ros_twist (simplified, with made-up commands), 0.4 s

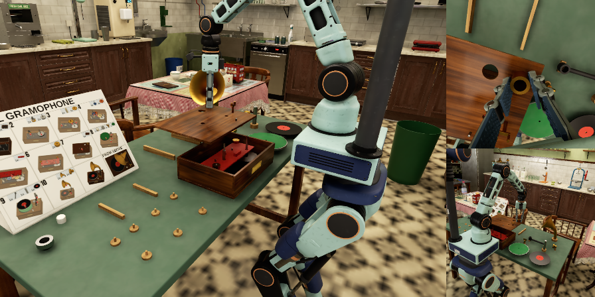R 510 -30 196, 0 2 -100, 52 -85 -2, 31. Base. Camera -126 935 530, 46 -78 -42, -85 -52 3

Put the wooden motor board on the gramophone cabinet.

twist: {linear: {x: -0.115, y: 0.017, z: 0.004}, angular: {x: 0.00, y: 0.00, z: 0.00}}
gripper: {position: 0.000}
cmd_vel: {linear: {x: 0.000, y: 0.000}, angular: {z: 0.000}}
